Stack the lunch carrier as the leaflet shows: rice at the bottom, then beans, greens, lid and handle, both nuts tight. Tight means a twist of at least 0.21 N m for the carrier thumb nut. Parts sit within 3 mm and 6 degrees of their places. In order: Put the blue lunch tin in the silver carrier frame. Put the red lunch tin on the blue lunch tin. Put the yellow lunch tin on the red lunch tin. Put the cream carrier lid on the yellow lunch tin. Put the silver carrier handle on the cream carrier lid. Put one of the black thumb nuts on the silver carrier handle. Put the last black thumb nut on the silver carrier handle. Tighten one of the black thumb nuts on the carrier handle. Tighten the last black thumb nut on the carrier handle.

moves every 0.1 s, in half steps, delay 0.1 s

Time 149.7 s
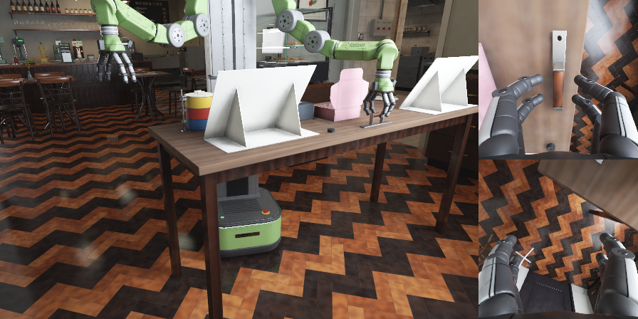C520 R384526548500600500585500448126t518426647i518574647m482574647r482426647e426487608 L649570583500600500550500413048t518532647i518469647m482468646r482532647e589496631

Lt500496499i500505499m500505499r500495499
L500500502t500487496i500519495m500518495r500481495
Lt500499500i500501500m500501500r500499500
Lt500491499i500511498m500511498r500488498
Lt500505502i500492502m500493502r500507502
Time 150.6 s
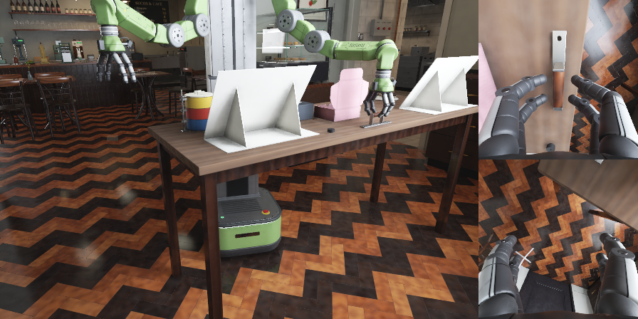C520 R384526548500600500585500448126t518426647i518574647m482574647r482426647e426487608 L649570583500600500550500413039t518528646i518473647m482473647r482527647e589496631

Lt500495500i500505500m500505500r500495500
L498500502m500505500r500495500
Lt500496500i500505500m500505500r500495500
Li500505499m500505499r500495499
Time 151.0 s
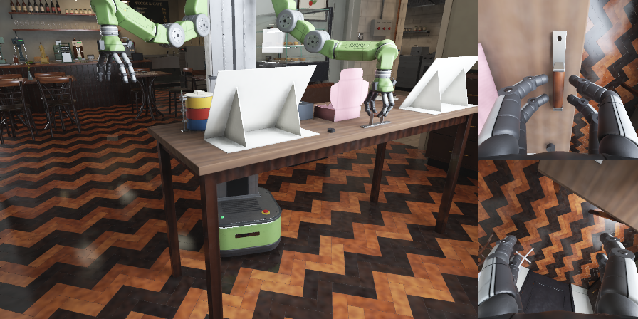C520 R384526548500600500585500448126t518426647i518574647m482574647r482426647e426487608 L649571583500600500550500413029t518523646i518477647m482478647r482522647e589496631

Lt500488496i500517494m500517494r500483494
Lt500499500i500502500m500502500r500498500
Lt500492498i500511497m500511497r500489497
Lt500500501i500501501m500502500r500497500
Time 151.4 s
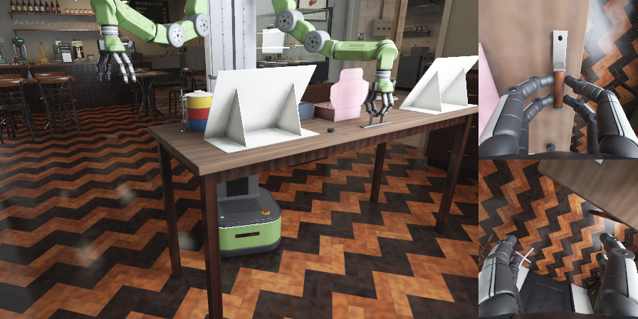C520 R384526548500600500585500448126t518426647i518574647m482574647r482426647e426487608 L649570583500600500550500413016t518517645i518485645m482485645r482516645e589496631

Lt500488496i500517493m500518493r500482493
Lt500479489i500530483m500530483r500469482
Lt500476487i500534479m500535479r500464478
L500500502
Lt500478488r500466479
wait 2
L498498500
L495480497
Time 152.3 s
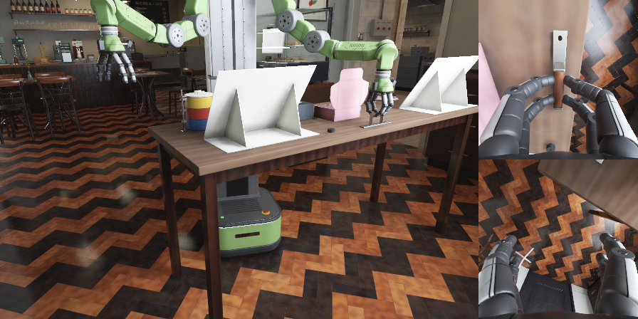C520 R384526548500600500585500448126t518426647i518574647m482574647r482426647e426487608 L649570583500600500550500413011t518514644i518487644m482487645r482514645e589496631

L487456488
L473424471
L456404456
L447390446
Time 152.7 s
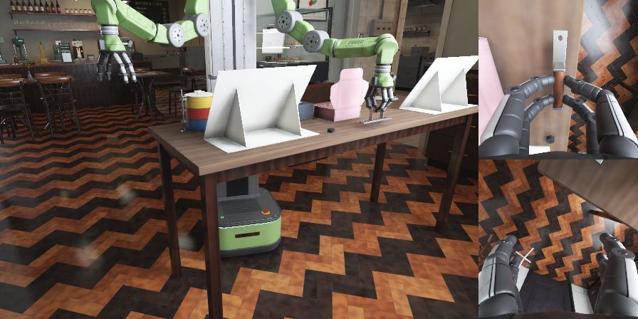C520 R385526548500600500585500448126t518426647i518574647m482574647r482426647e426487608 L645560579500600500550500413011t518514644i518487644m482487645r482514645e586495630

L442388441
L439390437
L439390437
L439390437
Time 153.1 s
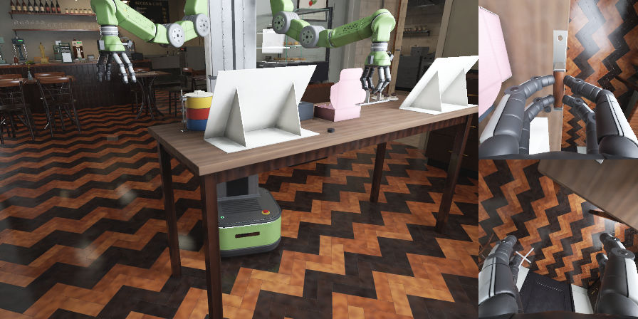C520 R384526548500600500585500448126t518426647i518574647m482574647r482426647e426487608 L633538567501600500550499413011t518514644i518487644m482487645r482514645e582488624

L437392438
L432394439
L425398438
L417404438
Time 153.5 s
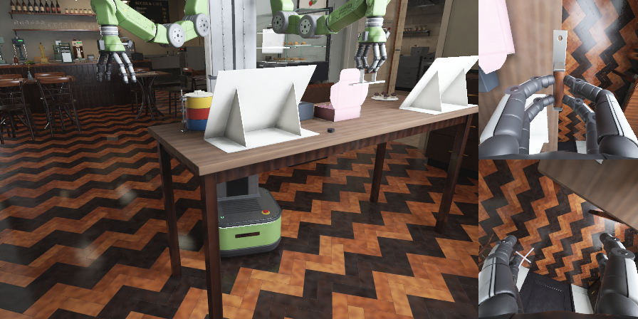C520 R385526548500600500585500448126t518426647i518574647m482574647r482426647e426487608 L622520556500600500550500414011t518514644i518487644m482487645r482514645e580479618

L409412440
L400422444
L392432448
L384450454
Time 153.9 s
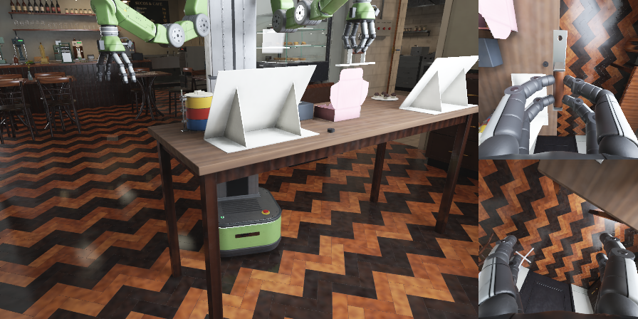C520 R384526548500600500585500448126t518426647i518574647m482574647r482426647e426487608 L601501543500600500550500413011t518514644i518487644m482487645r482514645e570464609

L377466461
L370482469
L376490476
L419498487
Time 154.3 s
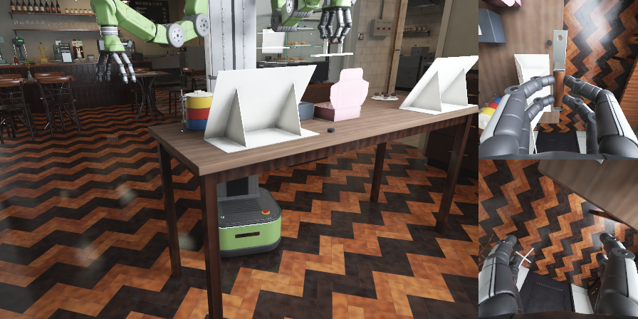C520 R384526548500600500585500448126t518426647i518574647m482574647r482426647e426487608 L575495535500600500550500413011t518514644i518487644m482487645r482514645e559460605

L471498496
L501498504
hold
hold
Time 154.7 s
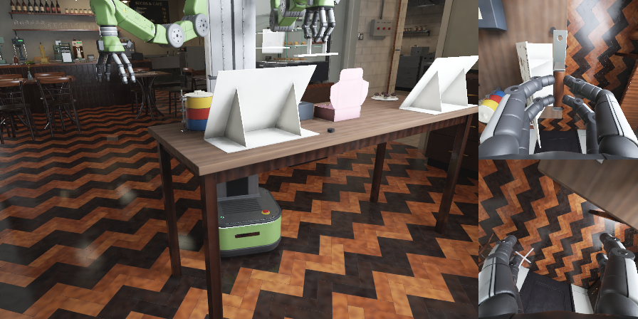C520 R384526548500600500585500448126t518426647i518574647m482574647r482426647e426487608 L567495533500600500550500413011t518514644i518487644m482487645r482514645e557460605

hold
hold
L446496497e475494497
L392498493500498500500
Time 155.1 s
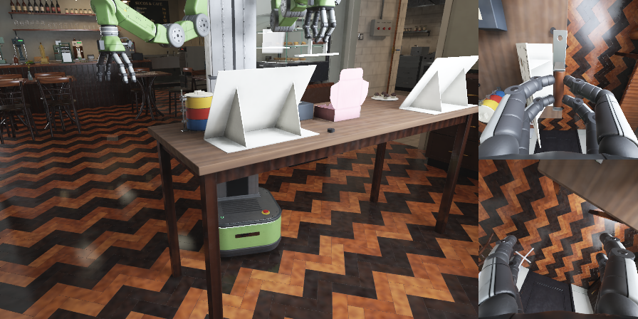C520 R384526548500600500585500448126t518426647i518574647m482574647r482426647e426487608 L568495534500600500550500413011t518514644i518487644m482487645r482514645e557460605

L362498495
L360498504
L361496512
L365498519
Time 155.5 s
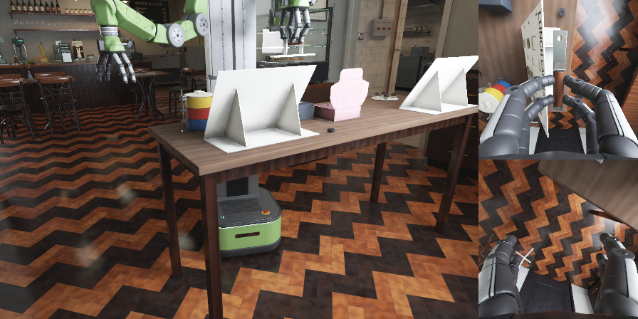C520 R384526548500600500585500448126t518426647i518574647m482574647r482426647e426487608 L543495533500600500551500414011t518514644i518487644m482487645r482514645e546460605

L369498528
L371496536
L372496544
L374498552
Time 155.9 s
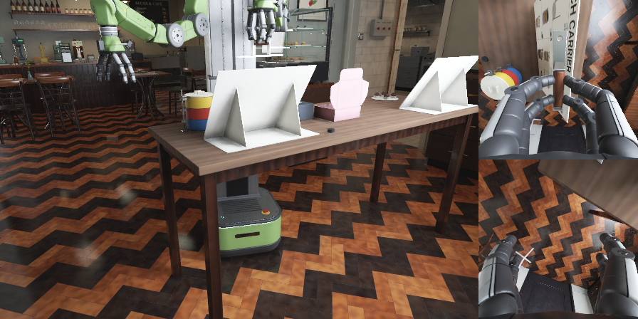C520 R384526548500600500585500448126t518426647i518574647m482574647r482426647e426487608 L512495539500600500551500414011t518514644i518487644m482487645r482514645e531460609

L378498561
L383498573
L391496581
L396498588
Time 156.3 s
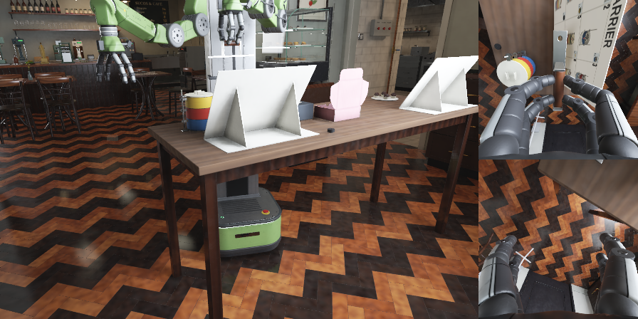C520 R384526548500600500585500448126t518426647i518574647m482574647r482426647e426487608 L487495552500600500551500414010t518514644i518487644m482487645r482514645e521460617

L402504595
L406516596500500500500
L417540590
L429566577
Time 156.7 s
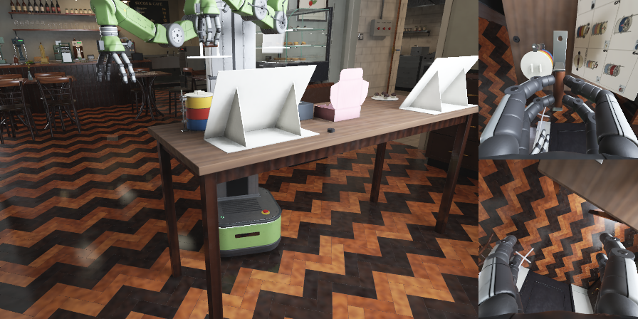C520 R384526548500600500585500448126t518426647i518574647m482574647r482426647e426487608 L469496569500600499551499414010t518514644i518488644m482487645r482514645e515462625

R502498502 L447594559
L464608541
L484598522
L496578511t500483491i500524486m500526484r500473484
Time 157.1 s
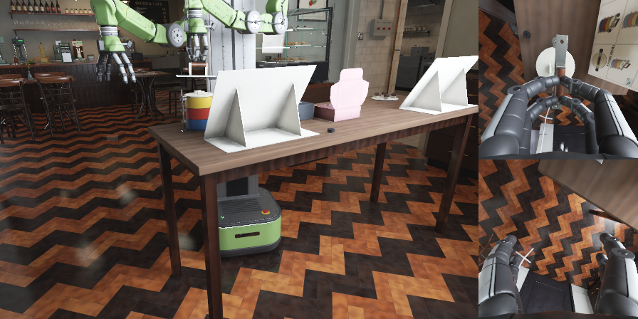C520 R384526548500600500585500448126t518426647i518574647m482574647r482426647e426487608 L457516582501600500551499414000t518507641i518497640m482496641r482506641e511481631

L501546504
L503482503500500500500t500506505i500492507m500493506r500505506
Lt500505505i500492506r500506505
Lt500505502i500495503m500496502r500504502
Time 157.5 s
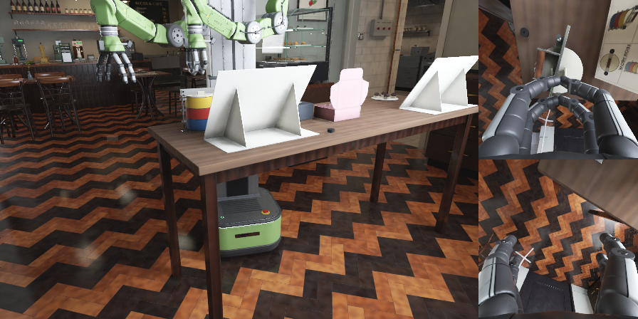C520 R384526547500600500585500448126t518426647i518574647m482574647r482426647e426487608 L456520582501600500551499414000t518510645i518495644m482493644r482507645e511482631

Lt500489495i500514492m500516492r500484492
Lt500478488i500530481m500531481r500469481
Li500527483 B498500498
Lt500504503i500492504m500494503r500506503 B489501487
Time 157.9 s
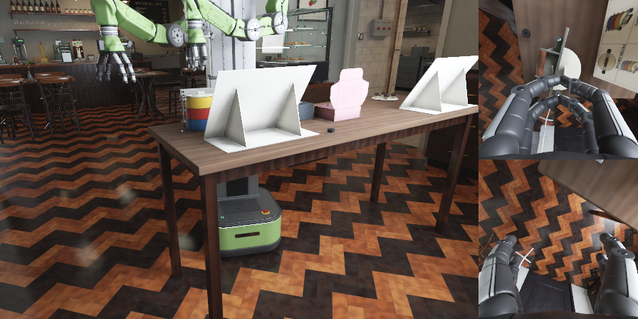C520 R384526548500600500585500448126t518426647i518574647m482574647r482426647e426487608 L456520583501600500551499414000t518507644i518497643m482495644r482505644e511483631

B475502470
Lt500503502 B461504452
B451505440
B446506434
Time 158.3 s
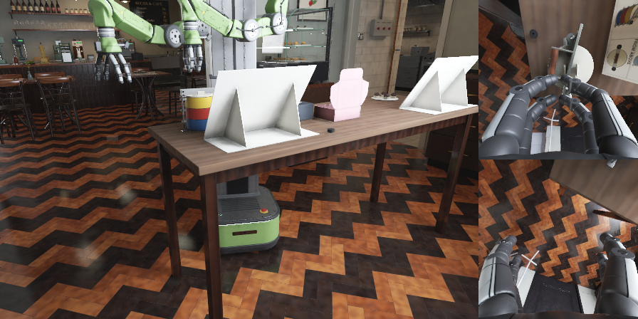C520 R375527563500600501581501442126t518426647i518574647m482574647r482426647e421487623 L449521592501600501544500410004t518511647i518490646m482490646r482510646e507482639

L502496510 B448505437
B457505447
B470503463
B486502482
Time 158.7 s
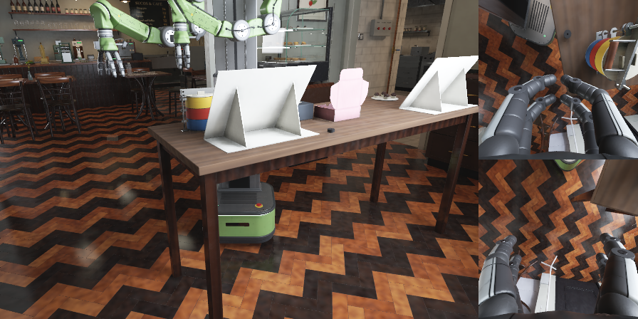C520 R355525615500600499569499428126t518426647i518574647m482574647r482426647e411487662 L433519630501600499527498404006t518511647i518489647m482489647r482511647e499482661

hold
hold
hold
hold
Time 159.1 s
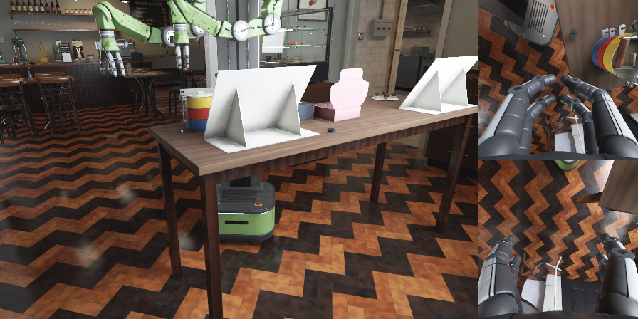C520 R354526616500600500568500426126t518426647i518574647m482574647r482426647e411487663 L433520629501600500525500403006t518511647i518489647m482489647r482511647e499482661

hold
hold
hold
hold
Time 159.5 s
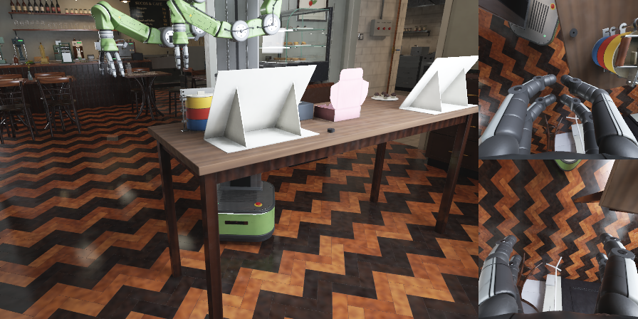C520 R354526617500600499568500426126t518426647i518574647m482574647r482426647e411487663 L433520630501600499525499403006t518511647i518489647m482489647r482511647e499482661

hold
hold
L507498496499486504500t500505500i500495500m500495500r500505500
L515498493498472509500t500503500i500497500m500497500r500503500
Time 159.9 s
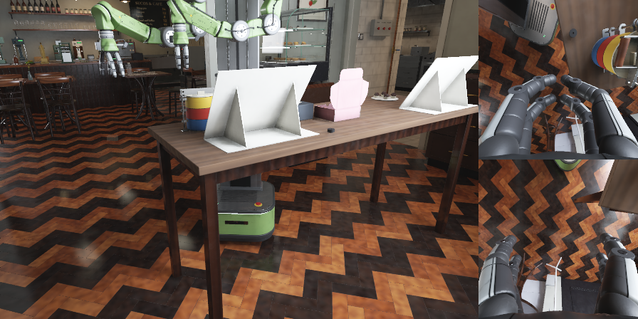C520 R354526616500600500568500426126t518426647i518574647m482574647r482426647e411487663 L433520629501600500525500403006t518511647i518489647m482489647r482511647e499482661

L521500485496460511500t500507500i500493500m500493500r500507500
L524502478494454511500t500502500i500498500m500497500r500502500
L527502472493446514500t500507500i500493500m500493500r500507500
L528506469489440515500t500502500i500497500m500497500r500503500
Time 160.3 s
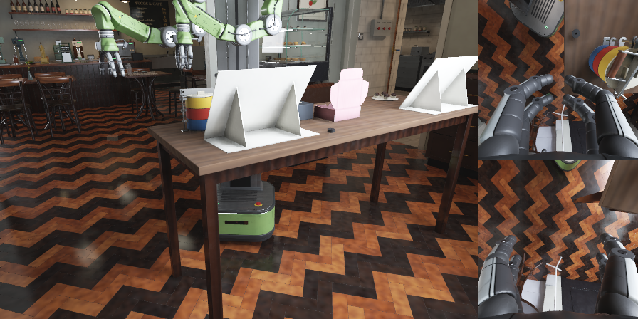C520 R354526617500600500568500426126t518426647i518574647m482574647r482426647e411487663 L436520625493600496553500415018t518517647i518483647m482483647r482517647e504490661

L528510469486434513500t500507500i500493500m500493500r500507500
L528512469486430509500t500502500i500498500m500498500r500502500
L530514467484428510500t500507500i500493500m500493500r500507500
L530518467481428508500t500502500i500497500m500498500r500503500
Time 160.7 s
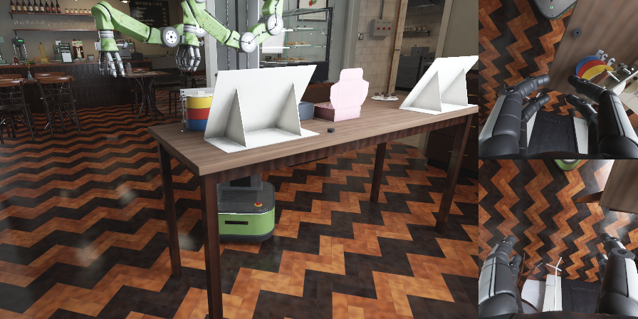C520 R354526616500600500568500426126t518426647i518574647m482574647r482426647e411487663 L441522618489598483586500449029t518523647i518478647m482478647r482522647e508498662

L530524467480428504500t500507500i500493500m500493500r500507500
L528526467480428502500t500510500i500489500m500489500r500511500
L528528467480432500500t500515500i500485500m500484500r500515500
L524528468482438500500t500517500i500482500m500482500r500518500
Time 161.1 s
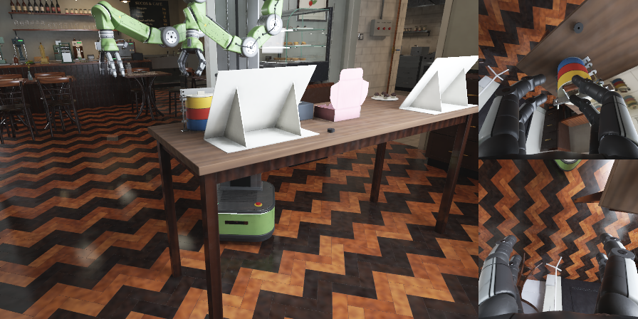C520 R354526616500600500568500426126t518426647i518574647m482574647r482426647e411487663 L447527610499594467600500497049t518533647i518468647m482468647r482532647e509502664

L523528473485450499500t500517500i500482500m500482500r500518500
L521528475489464498500t500515500i500484500m500484500r500516500
L520526481494482499500
L517520484i500495499r500505499
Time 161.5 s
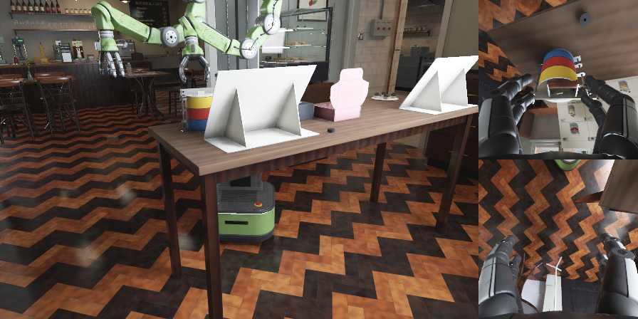C520 R354526616500600500568500426126t518426647i518574647m482574647r482426647e411487663 L451534603512591460596500529090t518554647i518447647m482447647r482553647e508504663

L510510492
L506502499500500500500
L502498502
hold
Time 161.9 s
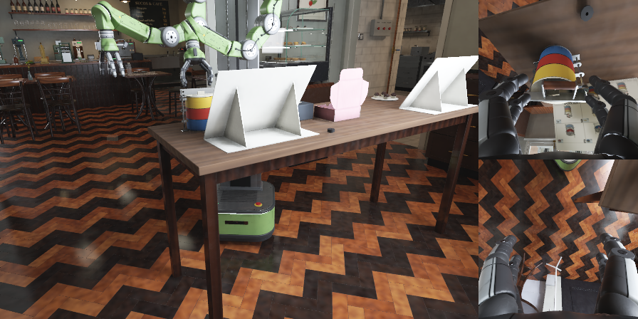C520 R354526616500600500568500426126t518426647i518574647m482574647r482426647e411487663 L453536602512591460596500530095t518556647i518445646m482444647r482555646e509504663

hold
hold
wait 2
L505498503
hold
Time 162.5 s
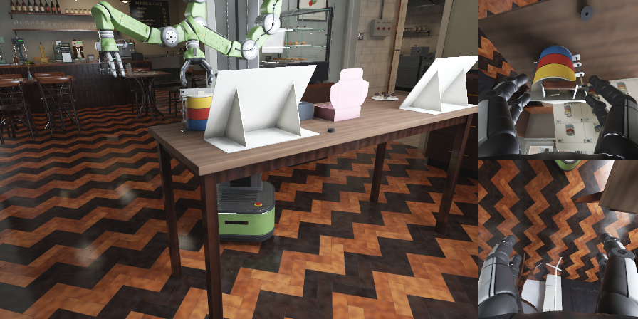C520 R354526616500600500568500426126t518426647i518574647m482574647r482426647e411487663 L453536602512591460596500530095t518556647i518444646m482444647r482556646e509504663

hold
hold
L504508499
L507518494
L509526492
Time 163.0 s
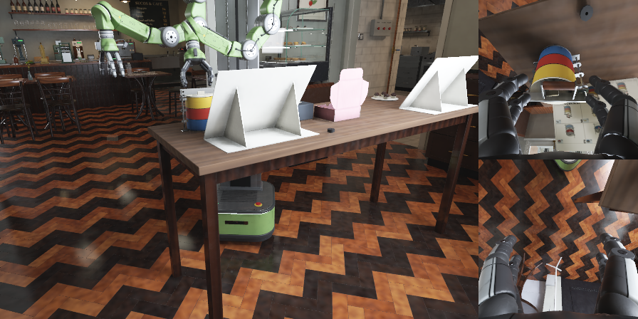C520 R354526616500600500568500426126t518426647i518574647m482574647r482426647e411487663 L453537601513591460596500530095t518556647i518444646m482444647r482556646e509505663

L509526492t500498499i500502500m500501499r500498500
L509522492t500495500i500506501m500504500r500494501
L507520492t500497500i500503500m500501500r500497500
L505514495t500498500i500501500m500501500r500499500
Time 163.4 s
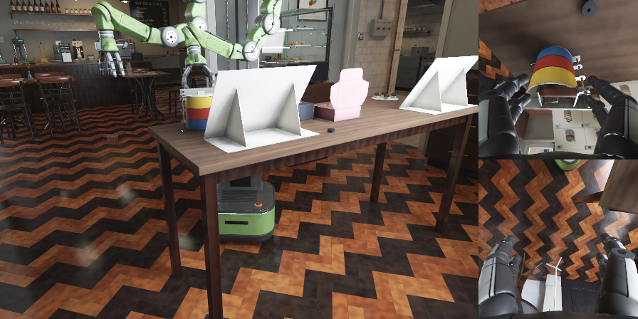C520 R354526616500600500568500426126t518426647i518574647m482574647r482426647e411487663 L455543599513591460596500530088t518552647i518448647m482447647r482552647e511506663

L504510499t500491500i500515500m500516500r500485500
L504504501t500501500i500502500m500502500r500498500
Lt500498500i500506500m500505500r500494500
Lt500502500i500494500m500495500r500506500
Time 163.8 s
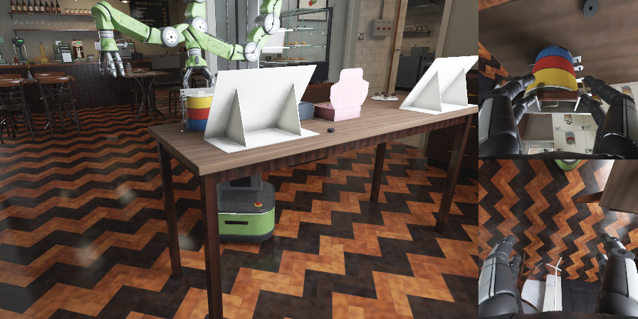C520 R354526616500600500568500426126t518426647i518574647m482574647r482426647e411487663 L455544598512591460596500530079t518549647i518454647m482453647r482546647e511507663

Lt500499500i500502500m500502500r500498500
L502498502t500495500i500503500m500504500r500497500
Lt500494500m500504500
Lt500495500m500503500
L502500502t500495500i500510499m500510499r500490499
